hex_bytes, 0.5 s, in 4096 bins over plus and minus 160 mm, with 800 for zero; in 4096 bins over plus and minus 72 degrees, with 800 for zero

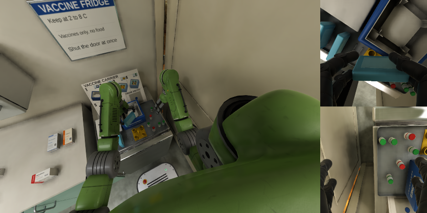R 44 605 408, 0 100 0, -90 0 -44, 126, tips 18 -74 147, 18 74 147, -18 74 147, -18 -74 147. L -230 623 335, 0 100 -1, 53 1 85, 46, tips 18 31 147, 18 -31 147, -18 -41 150, -18 66 144. Base. Camera 1660, 0 83 56, 100 0 0

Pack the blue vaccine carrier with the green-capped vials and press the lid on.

8047FE7FF800800800000800800800800800800800800800800800800919A138007FE7FCB0CA15800800800800800800800800800800800800800800800
